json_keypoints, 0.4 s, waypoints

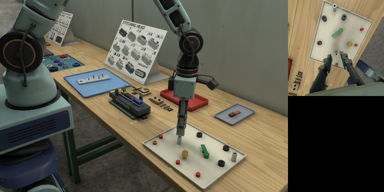R 408 -236 77, -1 0 -100, -79 -61 0, 34. Base. Camera -107 -693 522, 55 71 -45, 79 -61 1
{"arm": {"points": [408.9, -235.9, 197.2, 429.7, -219.5, 77.1, 386.9, -252.3, 77.3]}, "base": [0.0, 0.0, 0.000]}

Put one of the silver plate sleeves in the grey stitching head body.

{"arm": {"points": [407.4, -235.9, 164.5, 428.5, -220.1, 44.4, 385.9, -253.1, 44.6]}, "base": [-0.1, -0.1, 0.000]}
